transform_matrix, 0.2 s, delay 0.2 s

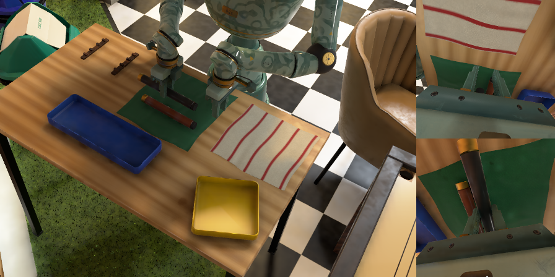R 410 -32 55, 1 -1 -100, -100 -1 -1, 27. L 406 169 91, 0 -1 -100, 100 0 0, 32. Base. Camera 1307 656 1127, -57 -33 -75, -57 82 7
right matrix: 0.005 -1.000 0.010 0.410 -1.000 -0.005 -0.005 -0.032 0.005 -0.010 -1.000 0.055; gripper: 0.027
left matrix: 0.002 1.000 0.004 0.406 1.000 -0.002 -0.011 0.169 -0.011 0.005 -1.000 0.091; gripper: 0.032
base: 0.000 0.000 0.000

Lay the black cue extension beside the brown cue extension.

right matrix: 0.005 -1.000 0.014 0.406 -1.000 -0.005 0.002 0.004 -0.002 -0.014 -1.000 0.028; gripper: 0.014
left matrix: 0.002 1.000 0.004 0.406 1.000 -0.002 -0.011 0.169 -0.011 0.004 -1.000 0.091
